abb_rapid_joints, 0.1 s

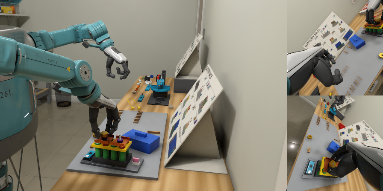R joints 116 37 -116 112 85 -36 21, 477 -65 111, 0 -1 -100, 53 85 -1, 29, tips 15 25 124, 24 68 125, 7 69 125. L joints 124 75 -103 133 76 -68 48, 437 266 198, -1 0 -100, -97 25 1, 12, tips 18 -28 107, 18 -66 108, 6 -44 74. Torso joints 281. Camera 700 -760 442, -14 95 -28, 99 15 2
T_ROB_R: MoveAbsJ [116.1,36.9,-116.2,112.2,84.6,-35.5,21.0], vmax, fine, tool0;
T_ROB_R: g_MoveTo 28.5;
T_ROB_R: Set_thumb [14.8,24.9,124.1];
T_ROB_R: Set_index [24.0,68.3,125.0];
T_ROB_R: Set_middle [6.5,68.6,125.4];
T_ROB_L: MoveAbsJ [123.7,75.4,-102.8,133.4,76.3,-68.2,47.5], vmax, fine, tool0;
T_ROB_L: g_MoveTo 11.7;
T_ROB_L: Set_thumb [17.6,-27.8,106.6];
T_ROB_L: Set_index [17.9,-65.7,108.2];
T_ROB_L: Set_middle [6.4,-43.5,73.8];
Set_torso [280.9];

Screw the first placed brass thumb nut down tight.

T_ROB_R: MoveAbsJ [108.9,38.0,-107.3,105.1,103.4,-41.5,-13.6], vmax, fine, tool0;
T_ROB_R: g_MoveTo 28.4;
T_ROB_R: Set_thumb [14.7,25.5,123.8];
T_ROB_R: Set_index [24.0,68.4,125.0];
T_ROB_R: Set_middle [6.6,68.6,125.4];
T_ROB_L: MoveAbsJ [123.9,75.4,-102.6,133.4,76.6,-68.4,47.5], vmax, fine, tool0;
T_ROB_L: Set_thumb [17.6,-27.9,106.6];
T_ROB_L: Set_index [17.9,-65.0,108.2];
T_ROB_L: Set_middle [6.4,-43.6,73.7];
Set_torso [279.1];
